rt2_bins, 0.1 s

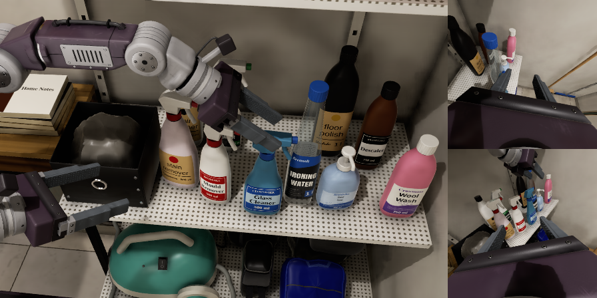R 465 48 303, 66 65 -37, 70 -71 0, 88. L 740 183 333, 78 0 -62, 0 -100 -1, 56. Camera 710 -384 913, -7 66 -75, 99 10 0

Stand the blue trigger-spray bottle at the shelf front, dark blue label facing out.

0 128 128 128 128 128 128 52 128 128 128 128 128 128 126
